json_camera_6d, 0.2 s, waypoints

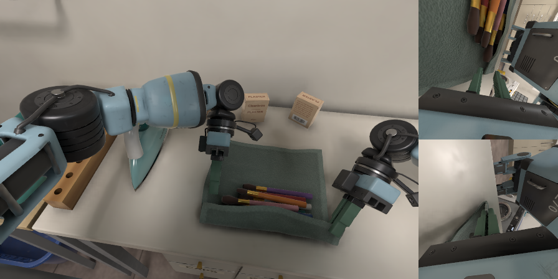R 256 181 413, -53 85 5, -10 0 -100, 3. L 11 109 462, -12 99 -6, -9 -7 -99, 25. Base. Head 9 49. Camera 1280, 0 -66 -75
{"right": {"position": [0.256, 0.181, 0.413], "rotation": [0.842, 0.533, -0.084, -0.099, -0.001, -0.995], "gripper": 0.003}, "left": {"position": [0.011, 0.109, 0.462], "rotation": [0.989, 0.110, -0.100, -0.093, -0.068, -0.993], "gripper": 0.025}, "base": [0.000, 0.000, 0.000], "head": [0.152, 0.849]}

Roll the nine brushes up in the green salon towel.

{"right": {"position": [0.256, 0.181, 0.413], "rotation": [0.842, 0.534, -0.082, -0.099, 0.002, -0.995], "gripper": 0.000}, "left": {"position": [0.009, 0.130, 0.459], "rotation": [0.989, 0.112, -0.099, -0.094, -0.042, -0.995], "gripper": 0.028}, "base": [0.000, 0.000, 0.000], "head": [0.154, 0.849]}
